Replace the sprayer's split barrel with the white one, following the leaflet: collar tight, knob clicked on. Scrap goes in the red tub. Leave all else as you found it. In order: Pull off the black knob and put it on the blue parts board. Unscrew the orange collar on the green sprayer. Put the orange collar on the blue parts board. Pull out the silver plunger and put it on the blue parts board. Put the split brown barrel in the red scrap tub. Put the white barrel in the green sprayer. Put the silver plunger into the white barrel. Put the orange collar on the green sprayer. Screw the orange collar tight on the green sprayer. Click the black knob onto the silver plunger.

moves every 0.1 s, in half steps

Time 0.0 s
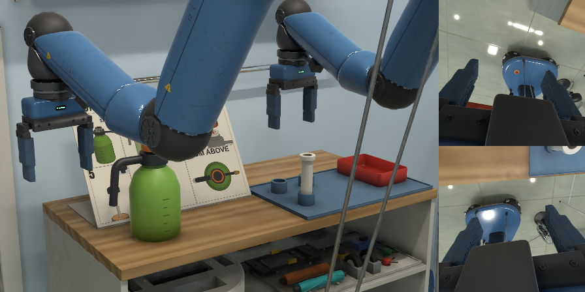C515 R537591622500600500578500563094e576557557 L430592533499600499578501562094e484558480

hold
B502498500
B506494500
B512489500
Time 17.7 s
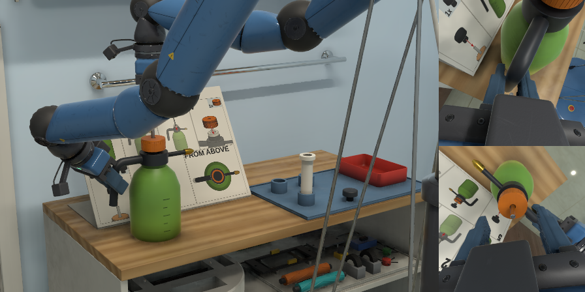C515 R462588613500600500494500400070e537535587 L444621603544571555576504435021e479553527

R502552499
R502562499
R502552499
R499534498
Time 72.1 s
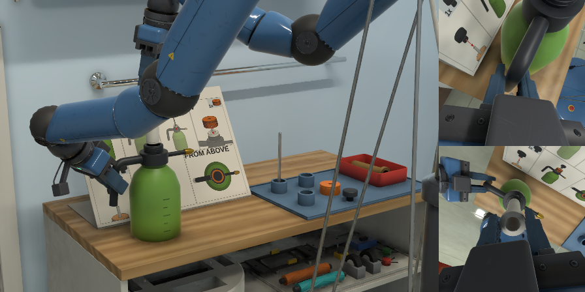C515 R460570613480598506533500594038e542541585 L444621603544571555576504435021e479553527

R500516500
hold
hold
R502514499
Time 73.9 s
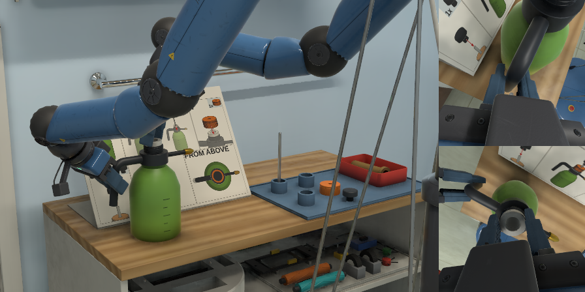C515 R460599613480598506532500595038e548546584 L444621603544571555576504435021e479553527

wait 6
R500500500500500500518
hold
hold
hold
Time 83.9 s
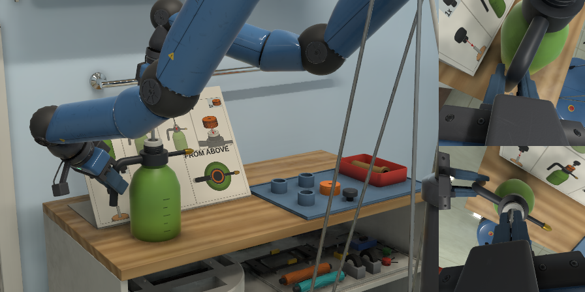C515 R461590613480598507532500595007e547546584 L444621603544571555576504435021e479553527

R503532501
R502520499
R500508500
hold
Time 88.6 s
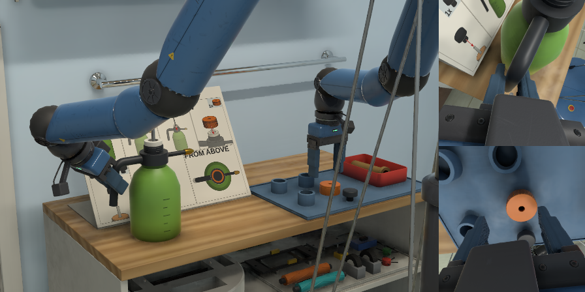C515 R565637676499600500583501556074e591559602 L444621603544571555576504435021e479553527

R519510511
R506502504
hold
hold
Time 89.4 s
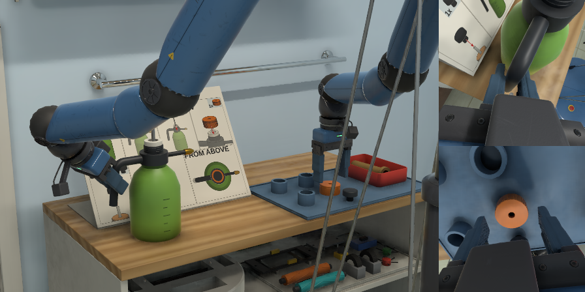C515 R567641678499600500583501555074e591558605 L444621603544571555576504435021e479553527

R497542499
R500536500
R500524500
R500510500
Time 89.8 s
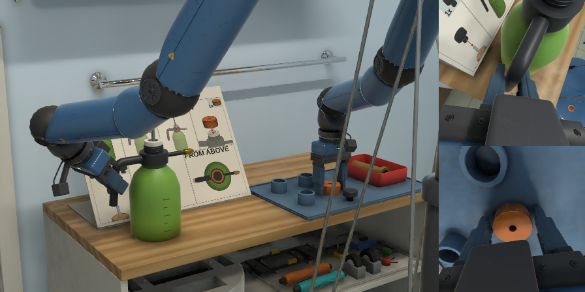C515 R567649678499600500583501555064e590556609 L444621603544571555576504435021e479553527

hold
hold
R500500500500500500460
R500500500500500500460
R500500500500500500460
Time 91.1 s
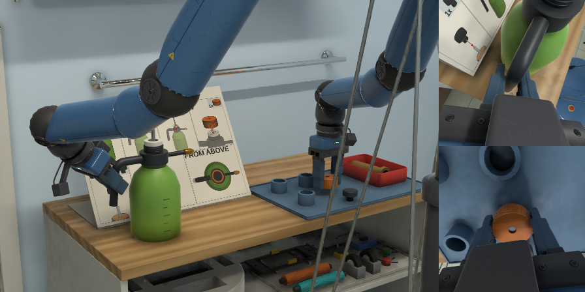C515 R564643676499600500577500564051e590558604 L444621603544571555576504435021e479553527

R420440443499420498500
R406442434499406498500
R403444431500402500500
R403444431498402501500
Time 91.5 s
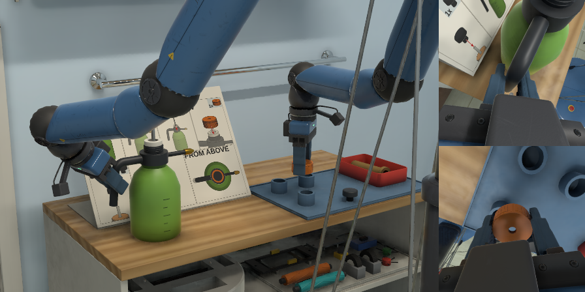C515 R545630663500600501522499598051e586562594 L444621603544571555576504435021e479553527

R405444430498400501500
R405444430498400501500
R404444433498402501500
R403444436498402501500
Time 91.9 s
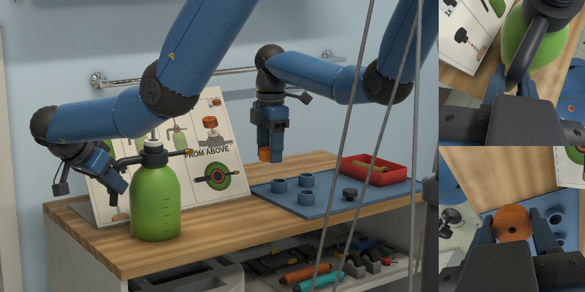C515 R524617648500600500449500586051e579561590 L444621603544571555576504435021e479553527

R402446434500402500500
R403448431500402500500
R404446433500404500500
R404446433498402501500
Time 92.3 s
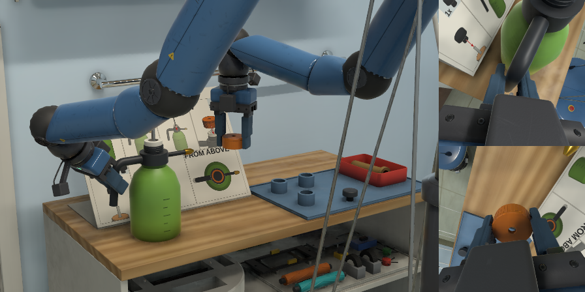C515 R503606633500600500404500529051e568558589 L444621603544571555576504435021e479553527

R405446432497402499500
R404444435500402500500
R403444436501402502500
R412448440498410501500
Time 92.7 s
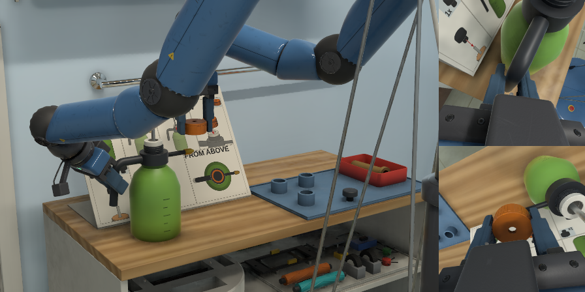C515 R481594619501600500411501455051e553549587 L444621603544571555576504435021e479553527

R424456448498422501500
R443466459500440500500
R465476473500462500500
R482486486498480501500
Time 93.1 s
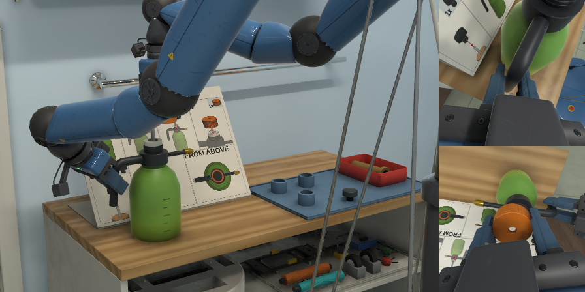C515 R468586610501600500440501420051e542541585 L444621603544570555576504435021e479553527

hold
R500498500501498502500
R500500500
hold
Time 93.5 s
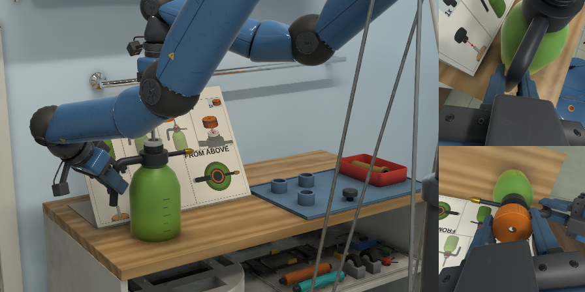C515 R467585609500600500443500418051e542541584 L444621603544571555576504435021e479553527

R494500505
R482502513
R477502518
R481502516
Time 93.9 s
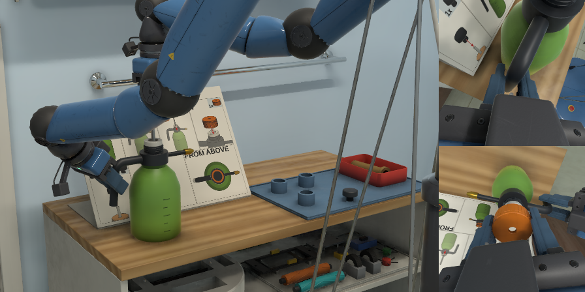C515 R464586612501600500443500418051e539537586 L444621603544571555576504435021e479553527

R487504511
R494506505
R498508501
R500514500
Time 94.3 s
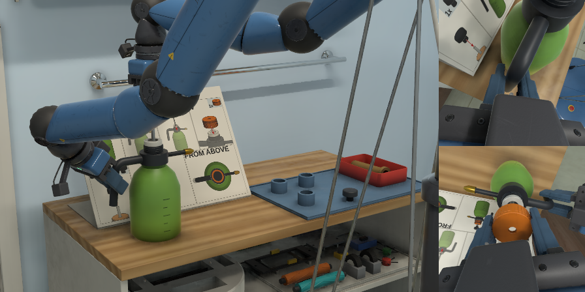C515 R462587613500600500443500418051e538535587 L444621603544571555576504435021e479553527

R502520499
R500520500
R500514500
hold
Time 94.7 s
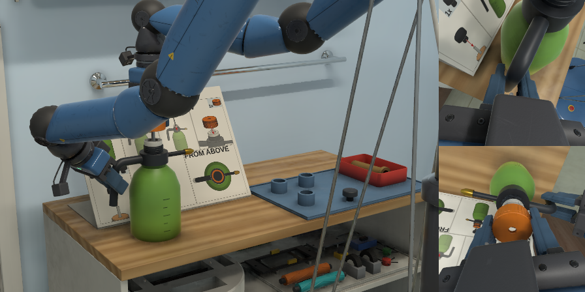C515 R462591613500600500443500418051e538536587 L444621603544571555576504435021e479553527

hold
hold
R502502499
R500506500
R500514500
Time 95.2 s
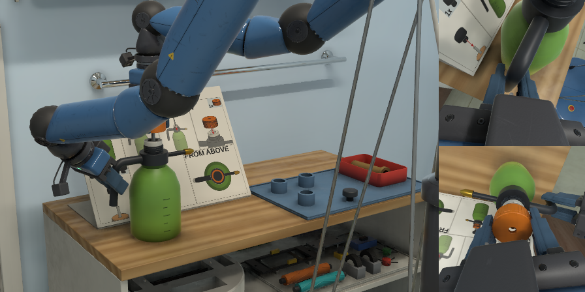C515 R462592613500600500443500418051e538536587 L444621603544571555576504435021e479553527

R500516500
R502512499
hold
hold
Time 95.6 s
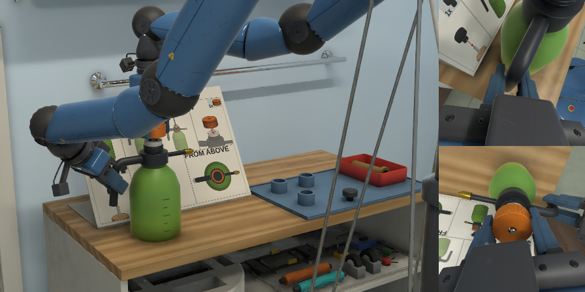C515 R463595613500600500443500418051e538536587 L444621603544571555576504435021e479553527

hold
R499514498
R499528498
R500528500
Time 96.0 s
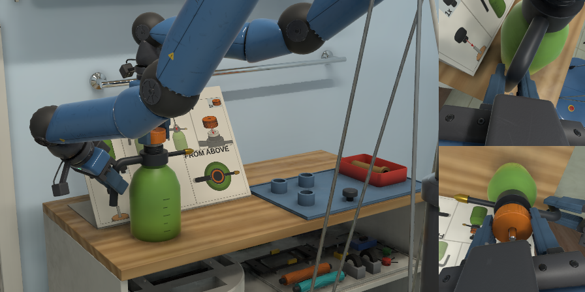C515 R462599613500600500443500418051e538536587 L444621603544571555576504435021e479553527

R500522500500508500500
R500512500500546500500
R502504499500586500500
R500504500500604500500
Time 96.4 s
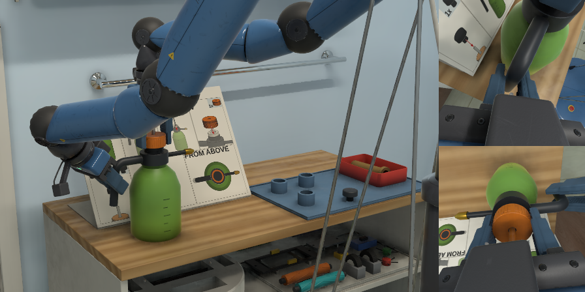C515 R462600613500600500414500450051e538535587 L444621603544571555576504435021e479553527

R500504500500608500500
R503504501500608500500
R503504501500608500500
R503504501500608500500
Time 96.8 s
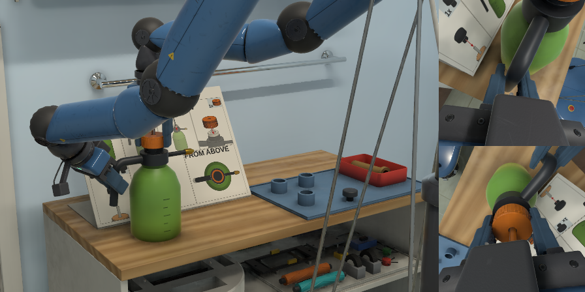C515 R462600613500600500404500528051e537535587 L444621603544571555576504435021e479553527

R503504501500608500500
R503504501500608500500
R503506501500610500500
R503506501500610500500
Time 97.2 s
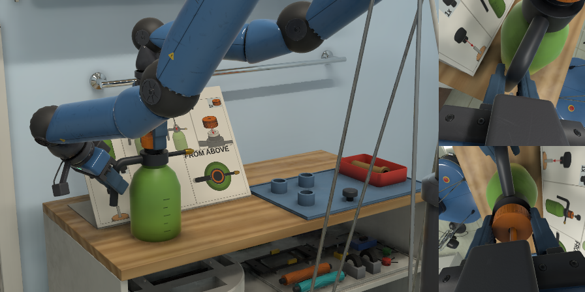C515 R462601613500600500455500589051e537535587 L444621603544571555576504435021e479553527

R503506501500608500500
R503506501500608500500
R503506501500608500500
R504506498500608500500
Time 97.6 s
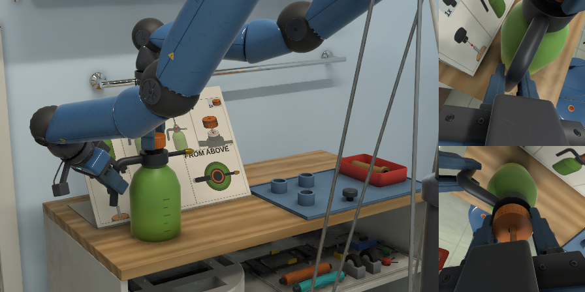C515 R462601613500600500534500594051e537535587 L444621603544571555576504435021e479553527

R504506498500608500500
R504506498500610500500
R502506499500608500500
R502506499500608500500
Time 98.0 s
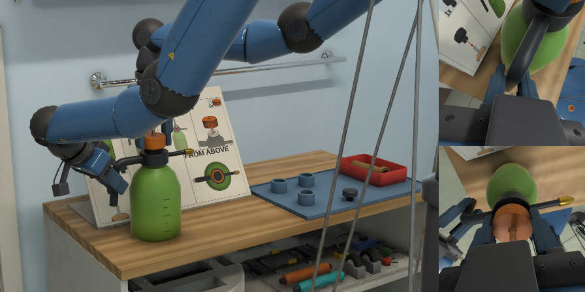C515 R462601613500600500592500539051e538535587 L444621603544571555576504435021e479553527

R502506499500608500500
R504506498500608500500
R502506499500608500500
R502506499500608500500
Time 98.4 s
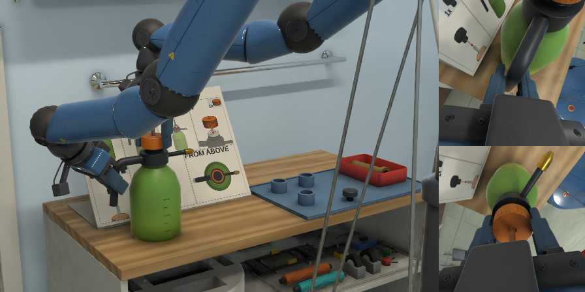C515 R462601613500600500591500460051e538535587 L444621603544571555576504435021e479553527

R501506497500608500500
R501506497500608500500
R502506499500608500500
R502506499500608500500
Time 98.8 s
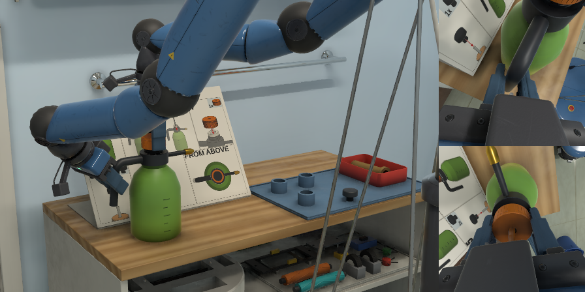C515 R462601613500600500542500409051e538535587 L444621603544571555576504435021e479553527

R502506499500602500500
R502506499500564500500
hold
R502506499500504500500
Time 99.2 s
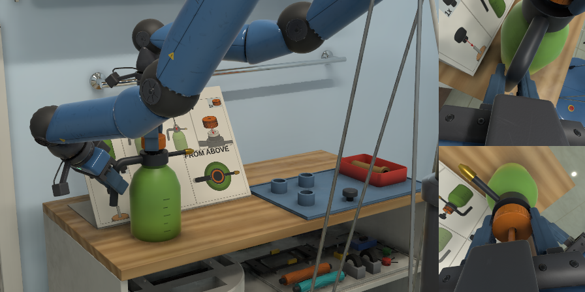C515 R462601613500600500496500400051e538535587 L444621603544571555576504435021e479553527

hold
hold
R500500500
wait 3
R500500500500500500514
R500500500500500500509
hold
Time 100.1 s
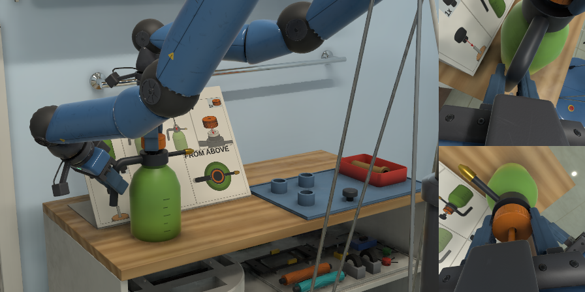C515 R462601613500600500495500400051e537535587 L444621603544571555576504435021e479553527

hold
R500500500500496500500
R500502500500464500500
R502504499500422500500
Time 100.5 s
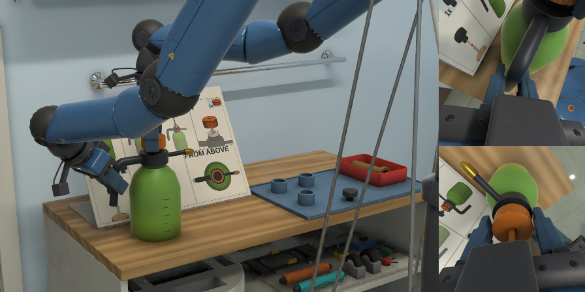C515 R462602613500600500507500400060e537535587 L444621603544571555576504435021e479553527

R502502499500398500500
R502500499500394500500
R500500500500394500500
R500500500500392500500
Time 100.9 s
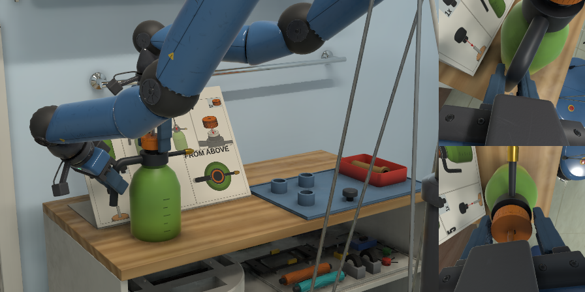C515 R462602613500600500575500434060e538536587 L444621603544571555576504435021e479553527

R500498500500392500500
R500500500500392500500
R500500500500394500500
R500498500500392500500
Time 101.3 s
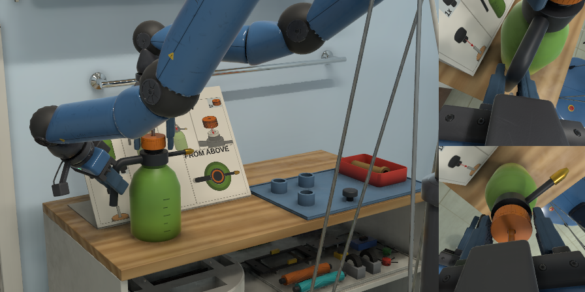C515 R462602613500600500599500510060e538536587 L444621603544571555576504435021e479553527

R502498499500392500500
R502500499500394500500
R500500500500394500500
R500498500500392500500
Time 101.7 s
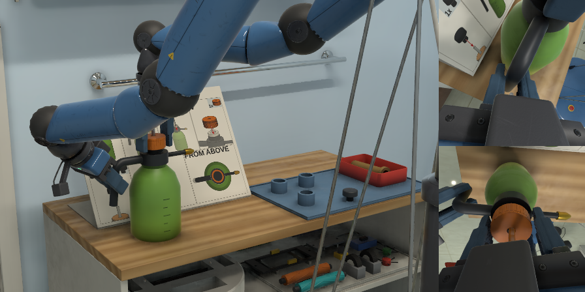C515 R462602613499600500560501580060e538536587 L444621603544571555576504435021e479553527

R500498500500392500500
R500500500500394500500
R500500500500394500500
R500500500502392499500
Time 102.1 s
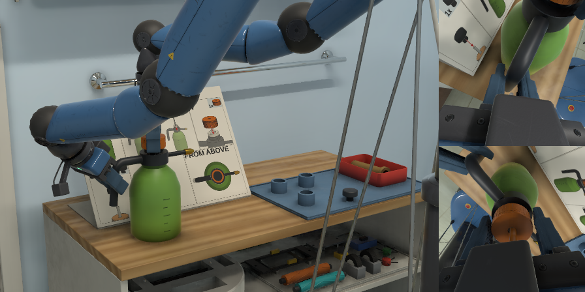C515 R462602613500600499483501599060e538536587 L444621603544571555576504435021e479553527

R502500499502392499500
R501500497500392500500
R502500499500394500500
R500500500500394500500
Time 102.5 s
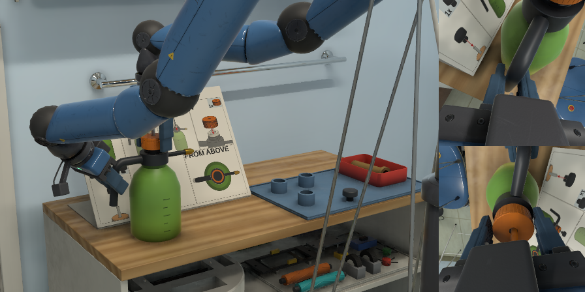C515 R462602613500600500416500555060e538536587 L444621603544571555576504435021e479553527

R500500500500392500500
R500498500500392500500
R500500500500394500500
R500500500500394500500
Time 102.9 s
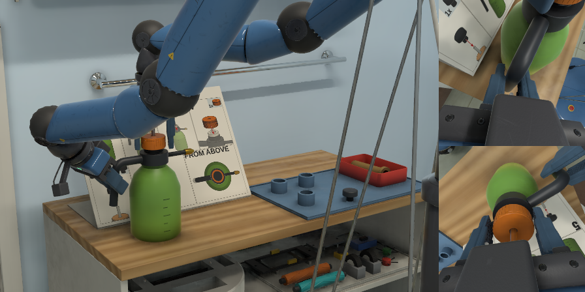C515 R462602613500600500403500477060e537535587 L444621603544571555576504435021e479553527

R500500500500392500500
R500500500500396500500
R500500500500430500500
R500498500500472500500
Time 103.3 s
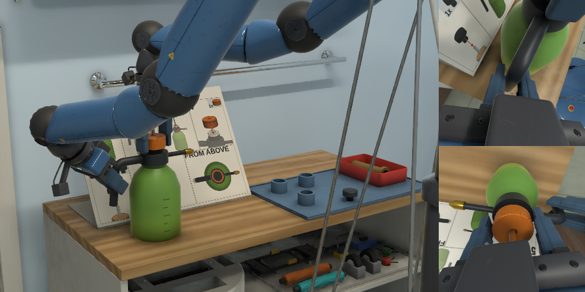C515 R462602613501600500441500419060e537535587 L444621603544571555576504435021e479553527

hold
hold
R502500499500502500481
hold
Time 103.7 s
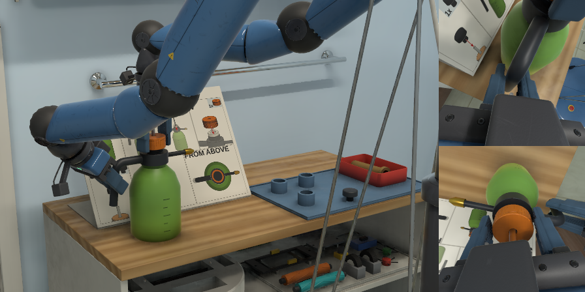C515 R462602613501600500443500418060e537535587 L444621603544571555576504435021e479553527

hold
hold
R500500500
hold
R500500500500502500500
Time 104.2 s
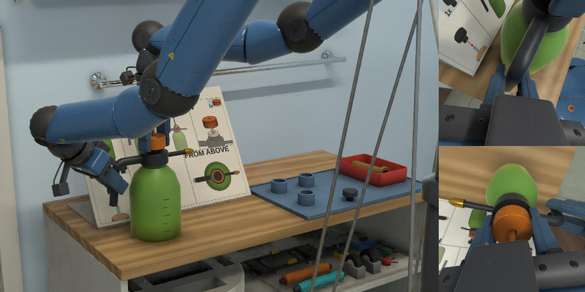C515 R462602613501600500442500418051e537535587 L444621603544571555576504435021e479553527

R500500500500536500500
R500500500500580500500
R500500500500602500500
R501500502500606500500
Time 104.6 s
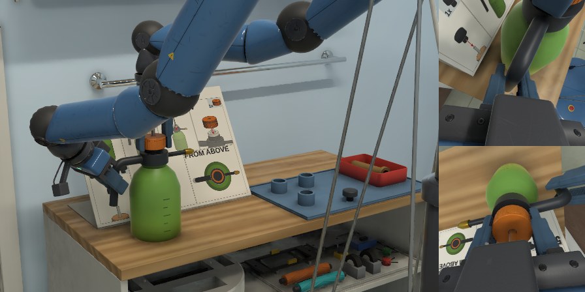C515 R462602613500600500407500464051e537535587 L444621603544571555576504435021e479553527

R501500502500608500500
R501500502500608500500
R501500502500606500500
R503500501500606500500
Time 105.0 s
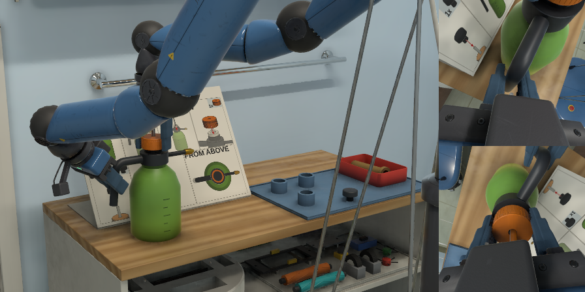C515 R462602613500600499410500544051e537535587 L444621604544571555576504435021e479553527

R503500501500608500500
R503500501500608500500
R503500501500608500500
R503500501500608500500
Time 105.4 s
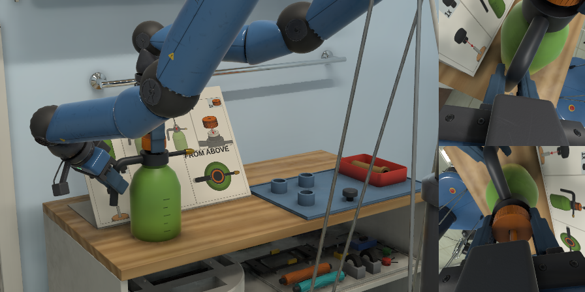C515 R462602613499600500471500596051e538535587 L444621604544571555575504434021e479553527

R503500501500606500500
R503500501500608500500
R503500501500608500500
R502500499499608498500
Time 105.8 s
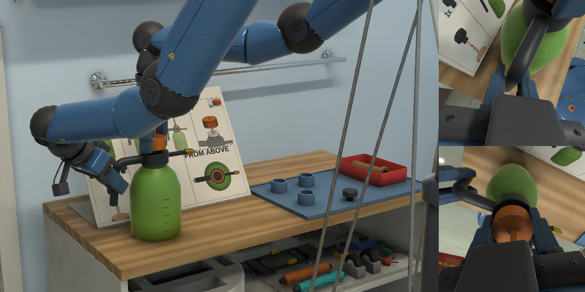C515 R462602613499600500550500587051e538536587 L444621604544571555575504434021e479553527

R502500499499608498500
R502500499500606500500
R502500499500606500500
R502500499500608500500
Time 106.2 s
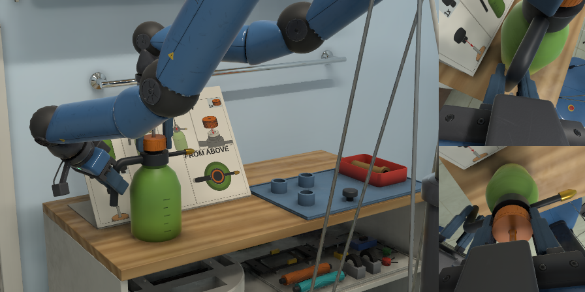C515 R462602613500600500597500523051e538535587 L444621603545571555575504434021e479553527

R502500499500608500500
R502500499500606500500
R501500497500606500500
R499500498500608500500
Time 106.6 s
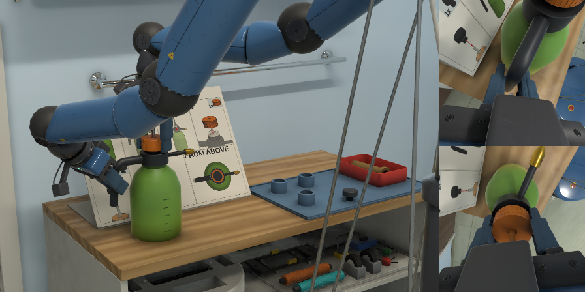C515 R462603613500600501583500445051e538536587 L444621603545571555575504434021e479553527

R500500500500608500500
R500500500500606500500
R500500500500606500500
R500500500500604500500
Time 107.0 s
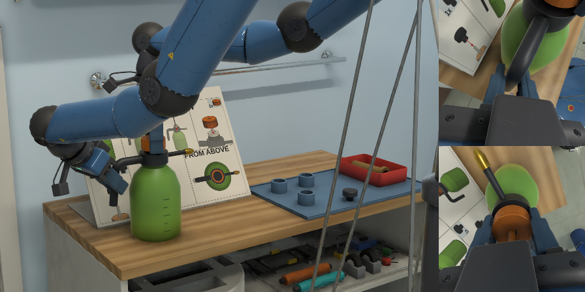C515 R462603613501600500517500401051e537535587 L444621603544571555576503435021e479553527

R500500500500572500500
R500500500500528500500
hold
hold
R500500500500500500514
R500500500500500500509
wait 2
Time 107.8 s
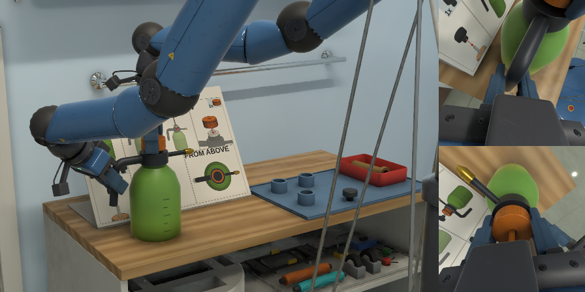C515 R462603613501600500495500400051e537535587 L444621603544571555576503435021e479553527

hold
hold
hold
hold
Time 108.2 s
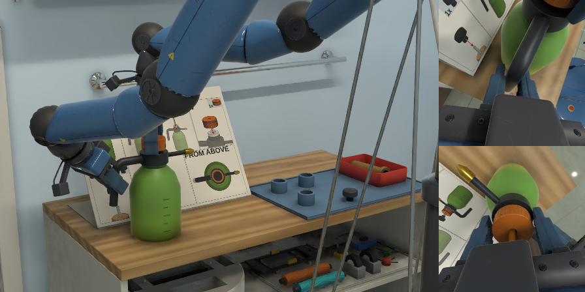C515 R462603613501600500495500400060e537535587 L444621603544571555576504435021e479553527

R500500500500484500500
R500500500500440500500
R502498499500406500500
R502500499500394500500
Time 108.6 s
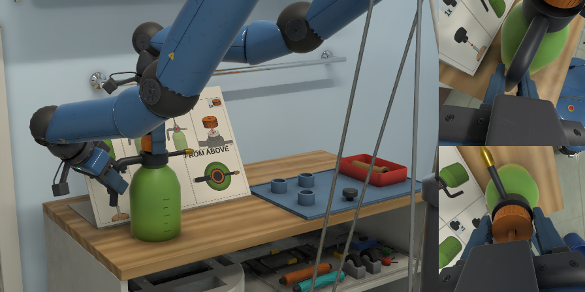C515 R462603613500600501544500410060e537535587 L444621603544571555576504435021e479553527

R500500500500392500500
R500500500500390500500
R500498500500392500500
R500500500500392500500
